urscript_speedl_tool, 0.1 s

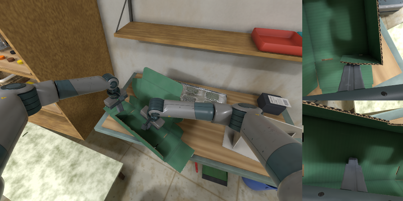R -19 691 444, -17 96 23, -74 -28 61, 0. L -183 677 527, 10 99 -3, -64 4 -77, 0. Base. Head 0 46. Camera 1539, 0 72 69, 100 0 0

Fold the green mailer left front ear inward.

speedl(in_tool([0.000, 0.000, 0.000, 0.00, 0.00, 0.00]), a=5) # right
rq_move(254) # right
speedl(in_tool([0.069, 0.009, 0.003, 0.00, 0.00, 0.00]), a=5) # left
rq_move(255) # left
set_base([0.000, 0.000, 0.00])
set_head([0.00, 0.00])
